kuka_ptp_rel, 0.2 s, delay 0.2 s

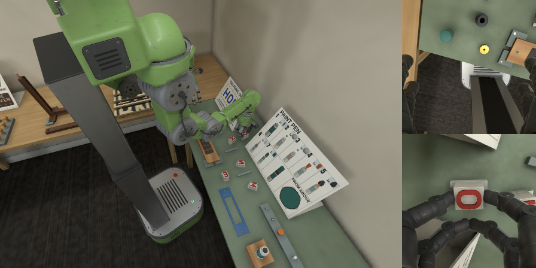R joints -9 3 35 51 145 108 -26, 523 -130 47, 0 0 -100, -100 1 0, 27, tips 18 -21 146, 18 22 146, -18 5 141, -18 -5 141. L joints -7 -53 81 83 123 144 -140, 353 163 206, 0 0 -100, 0 -100 0, 126, tips 18 74 147, 18 -74 147, -18 -74 147, -18 74 147. Torso joints 780. Base. Camera -75 -590 920, 35 52 -78, 82 -57 -1

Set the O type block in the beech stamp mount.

R: PTP_REL {A1 -1.64, A2 -3.35, A3 3.02, A4 5.49, A5 -4.03, A6 7.70, A7 17.96}
R: GRIP(12.0)
R: SET_thumb({thumb_x 0.0, thumb_y -3.5, thumb_z 0.6})
R: SET_index({index_x 0.0, index_y 4.9, index_z 2.1})
R: SET_middle({middle_x 0.0, middle_y 4.4, middle_z 2.4})
R: SET_ring({ring_x 0.0, ring_y -4.4, ring_z 2.4})
L: PTP_REL {A1 0.00, A2 0.08, A3 0.00, A4 -0.09, A5 -0.01, A6 0.01, A7 -0.01}
